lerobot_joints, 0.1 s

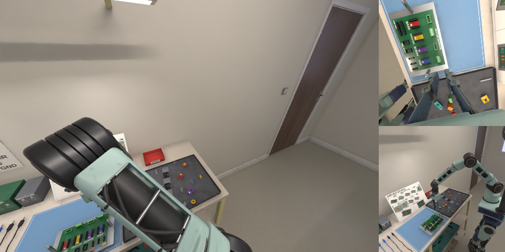R joints -46 43 -15 92 14 46 114, 475 314 102, 2 0 -100, 100 2 2, 21. Torso joints 441. Base. Camera 1 96 742, 78 -38 -51, -44 -90 0
{"j1.pos": -46.3, "j2.pos": 42.7, "j3.pos": -15.3, "j4.pos": 92.5, "j5.pos": 13.7, "j6.pos": 45.8, "j7.pos": 114.5, "grip.pos": 15, "t1.pos": 440.8, "forward.pos": 0.0, "left.pos": 0.0, "turn_left.pos": 0.0}

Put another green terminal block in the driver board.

{"j1.pos": -41.3, "j2.pos": 39.8, "j3.pos": -14.7, "j4.pos": 98.7, "j5.pos": 13.3, "j6.pos": 43.1, "j7.pos": 107.1, "grip.pos": 18, "t1.pos": 440.8, "forward.pos": 0.1, "left.pos": 0.1, "turn_left.pos": 0.0}
